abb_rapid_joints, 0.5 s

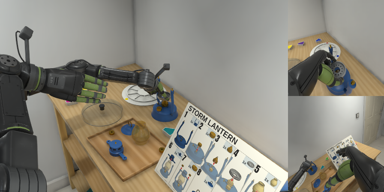R joints 118 34 -61 126 -104 93 -43, 379 -7 452, 34 73 -60, 91 -41 2, 96, tips 15 -12 123, 21 106 124, 4 106 125, -13 107 122, -28 104 102. L joints 82 39 -84 59 36 -85 137, 679 448 115, 55 12 -83, 21 -98 0, 40, tips 15 -10 124, 16 -85 125, 6 -45 63, -10 -43 56, -22 -41 51. Torso joints 359. Base. Camera 476 -766 870, 8 85 -53, 99 -10 -2
T_ROB_R: MoveAbsJ [118.2,34.0,-60.9,126.3,-104.2,93.2,-43.0], vmax, fine, tool0;
T_ROB_R: g_MoveTo 96.0;
T_ROB_R: Set_thumb [14.9,-12.0,123.1];
T_ROB_R: Set_index [21.1,105.6,124.2];
T_ROB_R: Set_middle [3.9,106.2,125.3];
T_ROB_R: Set_ring [-12.5,106.7,121.6];
T_ROB_R: Set_little [-28.2,104.4,102.2];
T_ROB_L: MoveAbsJ [82.4,38.5,-84.3,58.6,35.9,-85.1,137.4], vmax, fine, tool0;
T_ROB_L: g_MoveTo 39.6;
T_ROB_L: Set_thumb [15.3,-10.3,124.5];
T_ROB_L: Set_index [15.5,-84.9,125.3];
T_ROB_L: Set_middle [6.4,-44.8,62.9];
T_ROB_L: Set_ring [-10.1,-43.2,55.7];
T_ROB_L: Set_little [-21.8,-41.5,51.1];
Set_torso [358.8];
Set_base [0.0,0.0,0.0];

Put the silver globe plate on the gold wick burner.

T_ROB_L: MoveAbsJ [82.3,38.1,-84.3,58.0,35.7,-84.7,137.3], vmax, fine, tool0;
T_ROB_L: g_MoveTo 24.1;
T_ROB_L: Set_thumb [16.2,-23.9,123.5];
T_ROB_L: Set_index [16.4,-71.9,124.5];
T_ROB_L: Set_middle [6.4,-44.9,62.8];
T_ROB_L: Set_ring [-10.2,-43.5,55.5];
T_ROB_L: Set_little [-21.0,-40.6,51.9];
Set_base [0.0,0.1,0.0];
